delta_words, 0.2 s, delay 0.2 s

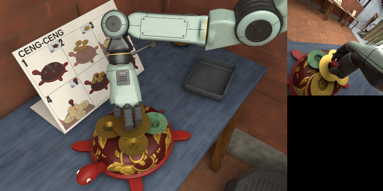R -35 614 518, -1 100 0, 14 0 -99, 24, tips 20 34 148, 31 77 150, 8 78 149, -14 51 67. Camera 741, 0 71 70, 100 0 0

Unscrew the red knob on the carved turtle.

R left 1 near 2 ccw 5 open 2t500499500i500501500m499500500r500500500
